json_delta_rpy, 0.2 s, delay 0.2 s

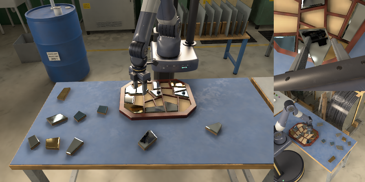R 405 -173 95, -1 -1 -100, 76 65 -1, 57. Base. Camera 1195 -135 722, -78 -5 -63, -3 100 -5

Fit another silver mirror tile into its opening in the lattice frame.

{"arm": {"position": {"x": 8.4, "y": 55.9, "z": -3.5}, "rotation": {"roll": 0.1, "pitch": 0.0, "yaw": 10.5}, "grip": 0.43}}
